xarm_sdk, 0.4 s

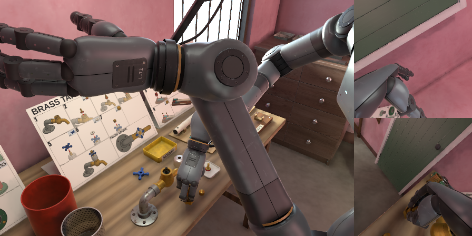R 466 -46 57, 7 2 -100, 23 97 3, 11, tips 17 33 123, 25 58 124, 6 64 124, -14 43 56. L 621 245 624, 93 -33 17, -33 -94 -2, 96, tips 17 13 122, 29 -106 123, 6 -107 125, -18 -107 121. Base. Camera 408 544 721, 14 -82 -55, -98 -17 0
right.set_servo_cartesian([466.2, -45.7, 56.8, 178.1, 3.5, 166.3])
right.set_gripper_position(98)
right.move_thumb(17.2, 33.4, 122.7)
right.move_index(24.5, 58.4, 123.9)
right.move_middle(5.6, 63.6, 123.7)
right.move_ring(-13.6, 43.1, 56.1)
left.set_servo_cartesian([621.3, 245.2, 624.3, -6.1, -80.1, 166.6])
left.set_gripper_position(850)
left.move_thumb(16.9, 12.6, 122.0)
left.move_index(29.1, -106.0, 123.5)
left.move_middle(5.6, -106.9, 124.6)
left.move_ring(-18.0, -107.0, 121.0)
base.move(0.0, 0.0, 0.0)

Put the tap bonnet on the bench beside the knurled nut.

right.set_servo_cartesian([466.5, -44.8, 39.6, 179.0, 2.6, 161.9])
right.set_gripper_position(0)
right.move_thumb(17.2, 34.4, 122.7)
right.move_index(24.5, 57.4, 123.9)
right.move_middle(5.6, 62.6, 123.7)
right.move_ring(-13.5, 43.2, 56.0)
left.set_servo_cartesian([621.1, 245.4, 624.3, -5.9, -80.0, 166.4])
